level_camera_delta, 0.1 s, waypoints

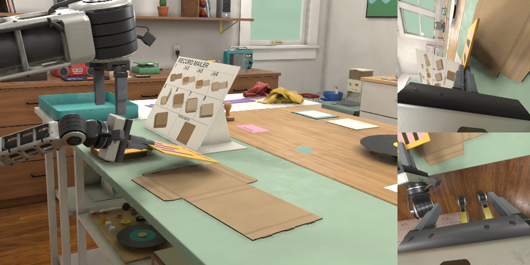R -181 173 964, 0 100 0, 52 0 -85, 110. L -125 321 1190, 80 30 52, -25 96 -16, 3. Base. Camera 402, 0 23 97, 100 -2 0

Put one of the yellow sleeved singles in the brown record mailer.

R500500500 L523496453500501499497
